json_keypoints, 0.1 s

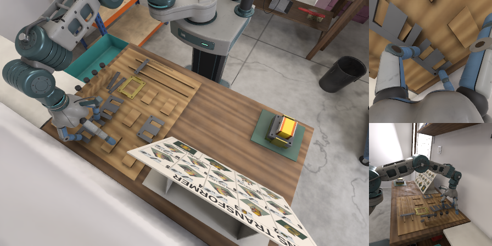R 717 -94 38, 1 0 -100, 100 0 1, 72, tips 0 -46 157, 127 0 136, 0 45 158, -112 0 148. Base. Camera 758 335 617, -37 -21 -91, -51 86 1
{"arm": {"points": [716.0, -93.4, 157.7, 671.1, -93.4, 37.3, 762.8, -93.7, 38.0], "thumb": [0.0, -45.7, 157.5], "index": [126.5, 0.0, 135.7], "middle": [0.0, 44.9, 158.2], "ring": [-111.7, 0.0, 147.6]}, "base": [0.0, 0.0, 0.000]}

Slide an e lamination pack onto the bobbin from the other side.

{"arm": {"points": [715.8, -93.2, 161.5, 677.6, -93.3, 41.5, 754.3, -93.5, 41.6], "thumb": [0.0, -13.5, 146.3], "index": [126.7, 0.0, 135.2], "middle": [0.0, -4.7, 132.3], "ring": [-111.3, 0.0, 147.9]}, "base": [-0.1, 0.0, 0.000]}
